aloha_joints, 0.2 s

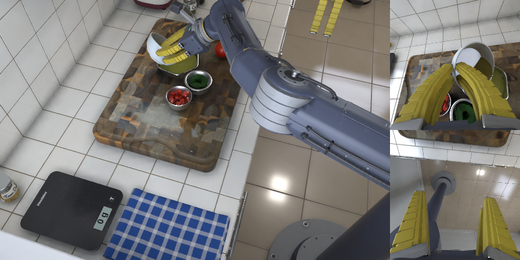R joints 106 50 -69 130 -111 137 -139, 381 -234 351, 0 0 -100, -9 -100 0, 110. L joints 93 -17 -109 54 -149 78 -119, 785 -216 156, 76 3 -64, -4 -100 -8, 3. Camera 516 507 869, 13 -55 -82, -97 -24 1
[1.630, -0.298, -1.909, 0.949, -2.608, 1.365, -2.080, 0.03, 1.851, 0.865, -1.209, 2.267, -1.940, 2.386, -2.431, 1.00]

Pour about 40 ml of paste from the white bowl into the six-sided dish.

[1.630, -0.296, -1.908, 0.954, -2.611, 1.364, -2.074, 0.00, 1.851, 0.865, -1.209, 2.267, -1.940, 2.386, -2.431, 1.00]
